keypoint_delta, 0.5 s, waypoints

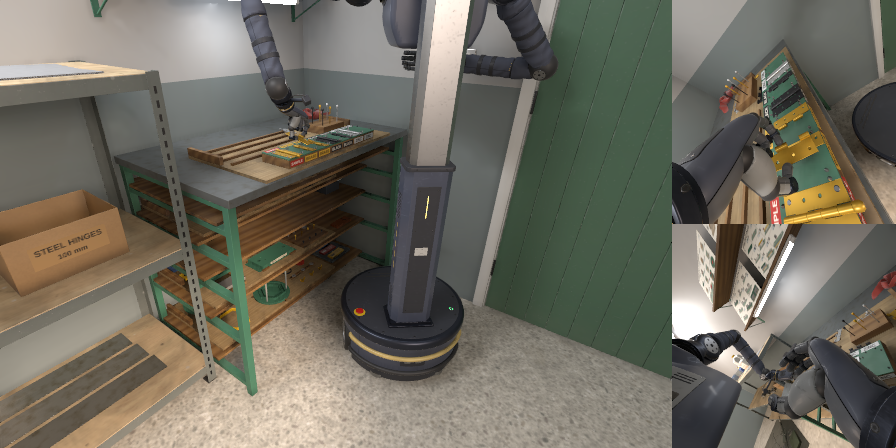R 292 93 1555, -61 -9 -79, -79 1 61, 45, tips 15 17 124, 21 77 125, 4 77 125, -12 78 122, -27 80 109. L -130 369 1376, -4 100 6, -48 4 -87, 17, tips 17 -24 107, 17 -68 107, 7 -45 63, -10 -42 57, -22 -41 52. Base. Camera 1314, 1 46 89, 100 -1 0

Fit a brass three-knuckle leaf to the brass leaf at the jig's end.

R500500500504500497497500503t500499500i500501500m500500500r500500500l500500500 L497523494512500499502503470t500493497i501507497m500500501r500500500l500500500 B500500500
